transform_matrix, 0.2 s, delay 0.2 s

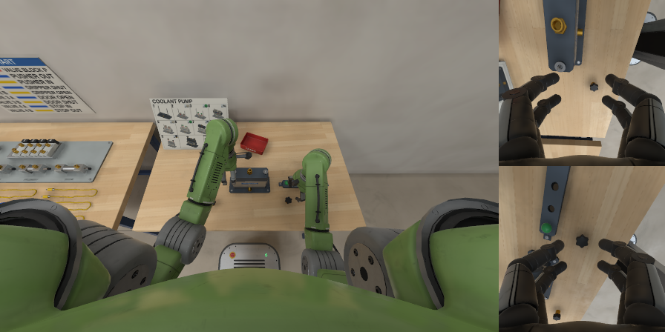R 381 -221 144, 1 0 -100, -94 -35 0, 48, tips 18 -32 146, 18 32 147, -18 32 147, -18 -32 147. L 424 82 233, -1 1 -100, -100 -6 1, 65, tips 18 41 147, 18 -40 146, -18 -40 146, -18 40 146. Base. Head 0 60. Camera 98 0 857, 50 0 -87, 0 -100 0
right matrix: 0.347 -0.938 0.005 0.381 -0.938 -0.347 -0.003 -0.221 0.005 -0.004 -1.000 0.144; gripper: 0.048; thumb: 0.018 -0.032 0.146; index: 0.018 0.032 0.147; middle: -0.018 0.032 0.147; ring: -0.018 -0.032 0.147
left matrix: 0.062 -0.998 -0.006 0.424 -0.998 -0.062 0.014 0.082 -0.014 0.005 -1.000 0.233; gripper: 0.065; thumb: 0.018 0.041 0.147; index: 0.018 -0.040 0.146; middle: -0.018 -0.040 0.146; ring: -0.018 0.040 0.146
base: 0.000 0.000 0.000
head: -0.001 1.046

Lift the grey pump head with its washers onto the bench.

right matrix: 0.346 -0.938 0.005 0.381 -0.938 -0.346 -0.002 -0.221 0.004 -0.004 -1.000 0.144; thumb: 0.018 -0.032 0.147
left matrix: 0.030 -1.000 0.000 0.464 -1.000 -0.030 0.004 0.019 -0.004 0.000 -1.000 0.224; gripper: 0.074; thumb: 0.018 0.045 0.147; index: 0.018 -0.045 0.146; middle: -0.018 -0.044 0.146; ring: -0.018 0.044 0.147
head: 0.000 1.044
